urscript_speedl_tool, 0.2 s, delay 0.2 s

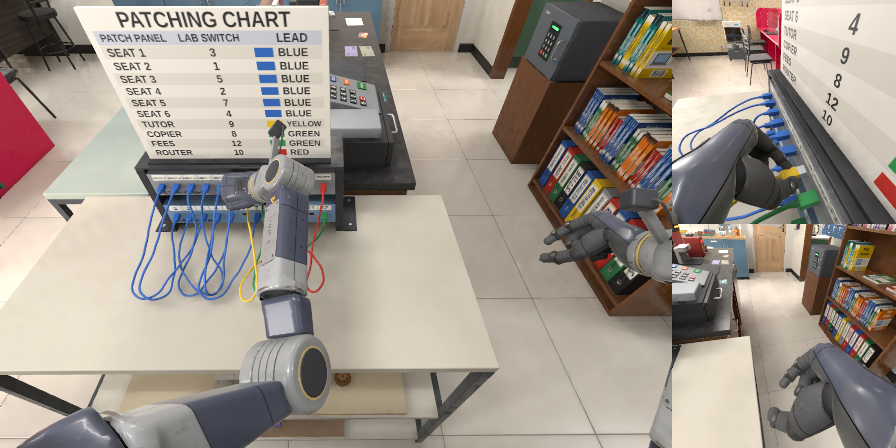R 366 432 345, -45 85 28, 53 0 85, 15, tips 15 26 124, 15 68 126, 6 43 74, -10 40 66, -21 39 60. L -204 496 568, -5 78 63, 100 5 2, 3, tips 16 -34 124, 16 -57 126, 7 -46 62, -10 -43 56, -22 -42 50. Base. Head 0 47. Camera 1493, 0 73 68, 100 0 0

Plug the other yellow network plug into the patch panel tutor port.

speedl(in_tool([0.000, 0.000, 0.000, 0.00, 0.00, 0.00]), a=5) # right
rq_move(214) # right
set_thumb([0.000, 0.000, 0.000]) # right
set_index([0.000, 0.000, 0.000]) # right
set_middle([0.000, 0.000, 0.000]) # right
set_ring([0.000, 0.000, 0.000]) # right
set_little([0.000, 0.000, 0.000]) # right
speedl(in_tool([0.013, -0.003, 0.009, 0.04, -0.04, 0.02]), a=5) # left
rq_move(255) # left
set_thumb([0.000, 0.000, 0.000]) # left
set_index([0.000, 0.000, 0.000]) # left
set_middle([0.000, 0.000, 0.000]) # left
set_ring([0.000, 0.000, 0.000]) # left
set_little([0.000, 0.000, 0.000]) # left
set_base([0.000, 0.000, 0.00])
set_head([0.00, 0.00])
